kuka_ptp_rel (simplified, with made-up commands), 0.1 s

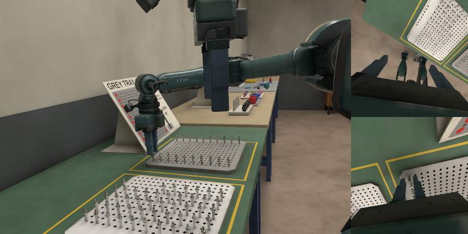R joints 81 45 -84 72 -96 88 -135, 558 -320 51, 0 0 -100, -32 -95 0, 20. L joints 112 37 -84 106 -68 103 -108, 397 126 268, 0 0 -100, 0 -100 0, 110. Torso joints 380. Base. Camera 436 520 319, 5 -98 -19, -100 -4 -7

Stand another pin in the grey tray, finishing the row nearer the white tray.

R: PTP_REL {A1 2.28, A2 0.25, A3 -0.66, A4 0.36, A5 1.22, A6 1.41, A7 0.16}
R: GRIP(60.4)
L: PTP_REL {A1 0.05, A2 -0.01, A3 0.03, A4 -0.05, A5 0.05, A6 0.05, A7 -0.02}
